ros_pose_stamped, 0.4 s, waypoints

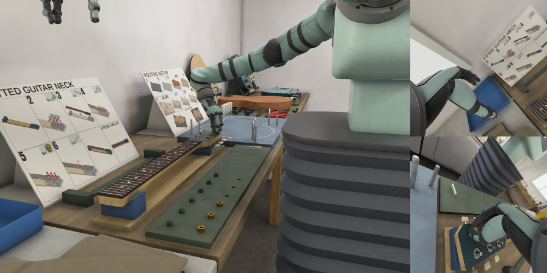R 441 -365 58, 0 0 -100, -69 72 0, 8, tips 13 28 104, 20 48 105, 6 49 104. L 502 254 389, 0 0 -100, -100 0 0, 70, tips 12 2 105, 18 -80 105, 3 -81 105. Base. Camera 77 774 329, 32 -92 -24, -94 -33 0
right_pose: {position: {x: 0.4409, y: -0.3646, z: 0.0581}, orientation: {x: -0.373, y: 0.928, z: -0.001, w: 0.000}}
right_gripper: {position: 0.0079}
right_thumb: {thumb_x: 0.0133, thumb_y: 0.0284, thumb_z: 0.1039}
right_index: {index_x: 0.0197, index_y: 0.0482, index_z: 0.1048}
right_middle: {middle_x: 0.0055, middle_y: 0.0494, middle_z: 0.1044}
left_pose: {position: {x: 0.5016, y: 0.2539, z: 0.3892}, orientation: {x: -0.706, y: 0.708, z: -0.002, w: 0.001}}
left_gripper: {position: 0.0698}
left_thumb: {thumb_x: 0.0122, thumb_y: 0.0020, thumb_z: 0.1047}
left_index: {index_x: 0.0175, index_y: -0.0802, index_z: 0.1053}
left_middle: {middle_x: 0.0034, middle_y: -0.0806, middle_z: 0.1054}
base: {forward: 0.0000, left: 0.0000, turn_left: 0.000}

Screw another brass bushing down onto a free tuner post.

right_pose: {position: {x: 0.4397, y: -0.3645, z: 0.0577}, orientation: {x: -0.035, y: 0.999, z: 0.001, w: 0.001}}
right_gripper: {position: 0.0000}
right_thumb: {thumb_x: 0.0139, thumb_y: 0.0399, thumb_z: 0.1007}
right_index: {index_x: 0.0188, index_y: 0.0439, index_z: 0.1038}
right_middle: {middle_x: 0.0047, middle_y: 0.0447, middle_z: 0.1030}
left_pose: {position: {x: 0.5010, y: 0.2533, z: 0.3895}, orientation: {x: -0.706, y: 0.708, z: -0.002, w: 0.001}}
left_thumb: {thumb_x: 0.0123, thumb_y: 0.0020, thumb_z: 0.1048}
left_index: {index_x: 0.0175, index_y: -0.0803, index_z: 0.1053}
left_middle: {middle_x: 0.0034, middle_y: -0.0808, middle_z: 0.1054}
base: {forward: 0.0001, left: 0.0001, turn_left: 0.000}
